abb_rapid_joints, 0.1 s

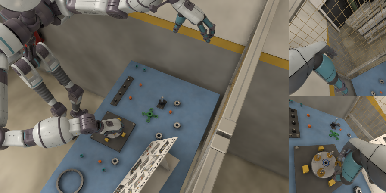R joints 81 50 -65 102 75 -56 -6, 731 -153 62, 0 1 -100, 61 79 1, 11, tips 24 35 134, 26 76 136, 9 56 79. L joints 127 8 -35 42 22 -100 15, 952 189 668, 7 17 -98, -98 -15 -10, 119, tips 21 14 152, 30 -130 154, 6 -130 154. Torso joints 484. Camera 1253 -597 1458, -31 45 -84, 83 56 -1
T_ROB_R: MoveAbsJ [80.6,50.0,-64.9,101.8,74.6,-56.4,-6.5], vmax, fine, tool0;
T_ROB_R: g_MoveTo 10.9;
T_ROB_R: Set_thumb [24.2,34.9,134.1];
T_ROB_R: Set_index [26.3,76.3,136.0];
T_ROB_R: Set_middle [8.7,56.1,78.5];
T_ROB_L: MoveAbsJ [126.7,8.0,-34.9,42.0,21.7,-100.2,15.1], vmax, fine, tool0;
T_ROB_L: g_MoveTo 119.0;
T_ROB_L: Set_thumb [21.4,13.5,151.9];
T_ROB_L: Set_index [29.9,-129.6,153.6];
T_ROB_L: Set_middle [5.8,-130.1,154.5];
Set_torso [483.6];

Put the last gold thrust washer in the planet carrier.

T_ROB_R: MoveAbsJ [80.3,49.8,-64.9,101.5,74.3,-56.0,-6.6], vmax, fine, tool0;
T_ROB_R: g_MoveTo 0.0;
T_ROB_R: Set_thumb [24.3,41.3,131.6];
T_ROB_R: Set_index [27.6,68.9,132.8];
T_ROB_R: Set_middle [8.7,56.1,78.4];
